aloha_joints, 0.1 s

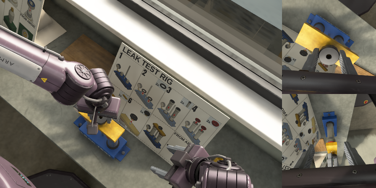R joints -6 105 22 113 -73 50 42, 398 -282 267, 1 59 -81, -100 2 0, 64. L joints 149 -4 -128 106 -32 46 -128, 395 -55 209, 0 0 -100, -47 89 0, 43. Torso joints 693. Base. Camera 196 -275 970, 40 21 -89, 61 -79 10
[2.598, -0.073, -2.227, 1.845, -0.566, 0.802, -2.232, 0.39, -0.105, 1.839, 0.378, 1.981, -1.278, 0.877, 0.728, 0.58, 0.693, 0.000, 0.000, 0.000]

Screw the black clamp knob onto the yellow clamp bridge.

[2.615, -0.090, -2.252, 1.848, -0.516, 0.808, -2.547, 0.30, -0.107, 1.841, 0.378, 1.979, -1.277, 0.879, 0.726, 0.58, 0.693, 0.000, 0.000, 0.000]
